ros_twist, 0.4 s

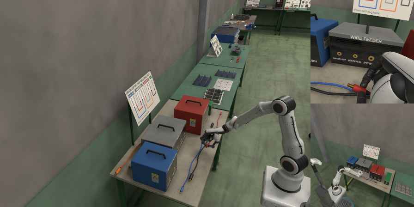R 609 -118 110, 15 45 -88, 99 -14 9, 0, tips 24 50 154, 27 80 156, 9 64 89, -15 61 79, -31 59 72. Base. Camera 353 1220 1318, 39 -76 -52, -89 -45 -3

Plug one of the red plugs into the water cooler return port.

twist: {linear: {x: 0.004, y: -0.004, z: 0.203}, angular: {x: 0.54, y: -0.01, z: -0.17}}
gripper: {position: 0.000}
thumb: {thumb_x: 0.000, thumb_y: 0.000, thumb_z: 0.000}
index: {index_x: 0.000, index_y: 0.000, index_z: 0.000}
middle: {middle_x: 0.000, middle_y: 0.000, middle_z: 0.000}
ring: {ring_x: 0.000, ring_y: 0.000, ring_z: 0.000}
little: {little_x: 0.000, little_y: 0.000, little_z: 0.000}
cmd_vel: {linear: {x: 0.000, y: 0.000}, angular: {z: 0.000}}
